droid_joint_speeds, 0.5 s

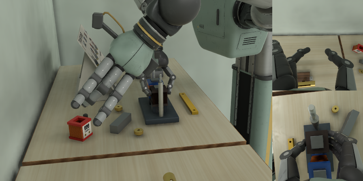R joints 119 11 -117 122 -36 -2 -144, 413 107 100, 13 43 -89, 96 -28 1, 54, tips 0 -37 145, 23 34 147, 0 35 147, -23 34 147. L joints 114 54 -104 43 -62 28 159, 753 543 295, 67 -26 -70, -36 -93 1, 41, tips 0 30 144, 23 -101 130, 0 -29 146, -23 -102 130. Torso joints 705. Base. Camera 881 1134 517, -33 -88 -34, -93 37 -5

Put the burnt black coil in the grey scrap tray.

[0.05, 0.02, 0.04, 0.01, -0.02, 0.05, 0.02, 0.74, 0.000, 0.048, -0.016, 0.000, -0.025, -0.006, 0.000, -0.023, -0.007, 0.000, -0.024, -0.007, 0.00, 0.00, 0.00, 0.01, 0.00, 0.00, 0.00, 0.67, 0.000, 0.000, 0.000, 0.000, 0.000, 0.000, 0.000, 0.000, 0.000, 0.000, 0.000, 0.000, 0.000, 0.000, 0.000, 0.000]
